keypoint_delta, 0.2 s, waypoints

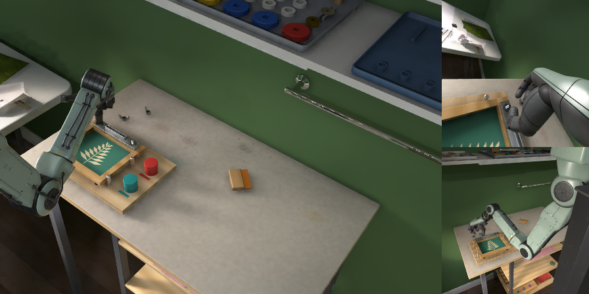R -339 1056 1232, 0 100 4, -14 -4 99, 13, tips 23 33 129, 23 79 131, 8 52 90, -13 49 79. Base. Camera 1148, 4 69 72, 100 -5 0

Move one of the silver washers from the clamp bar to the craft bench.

R501504501499499494497499503t500500500i500500500m500500500r500500500 B500500500
